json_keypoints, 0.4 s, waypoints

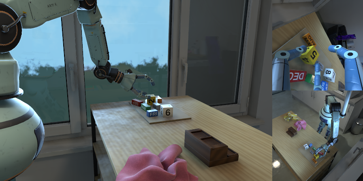R 569 316 74, 86 -21 -47, 4 -88 48, 68, tips 0 -42 146, 37 21 147, -36 21 147. Base. Camera 98 -677 352, 37 90 -24, 93 -38 0
{"arm": {"points": [466.3, 341.7, 130.2, 567.4, 354.6, 53.1, 571.2, 277.8, 95.1], "thumb": [0.0, -42.0, 146.4], "index": [36.7, 20.9, 146.8], "middle": [-35.7, 20.6, 147.0]}, "base": [0.0, 0.0, 0.000]}

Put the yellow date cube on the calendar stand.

{"arm": {"points": [472.1, 342.8, 105.6, 573.4, 354.3, 28.4, 577.1, 278.1, 72.0], "thumb": [0.0, -42.4, 146.5], "index": [36.5, 20.8, 146.7], "middle": [-36.0, 20.8, 147.0]}, "base": [-0.2, 0.0, 0.000]}
